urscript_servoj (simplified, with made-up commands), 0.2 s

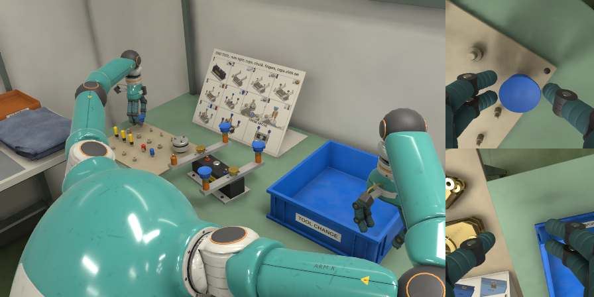R joints 107 111 -53 118 118 -106 -42, 368 -380 183, 0 0 -100, 15 99 0, 51, tips 0 -34 145, 12 34 147, -12 34 147. L joints 101 87 -79 37 -77 91 5, 518 659 41, 0 0 -100, 86 50 0, 47, tips 0 33 146, 12 -31 147, -12 -31 147. Torso joints 381. Camera -286 -602 774, 60 61 -52, 69 -72 -4
right: servoj([1.8752, 1.9437, -0.9260, 2.0596, 2.0577, -1.8417, -0.7345])
right: rq_move(153)
right: set_thumb([0.000, -0.034, 0.145])
right: set_index([0.012, 0.034, 0.147])
right: set_middle([-0.012, 0.034, 0.147])
left: servoj([1.7675, 1.5106, -1.3874, 0.6512, -1.3417, 1.5836, 0.0841])
left: rq_move(161)
left: set_thumb([0.000, 0.033, 0.146])
left: set_index([0.012, -0.031, 0.147])
left: set_middle([-0.012, -0.031, 0.147])
set_torso([0.381])

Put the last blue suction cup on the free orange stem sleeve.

right: set_middle([-0.012, 0.034, 0.146])
left: servoj([1.7608, 1.5134, -1.3864, 0.6595, -1.3376, 1.5776, 0.0879])
left: set_middle([-0.012, -0.031, 0.146])
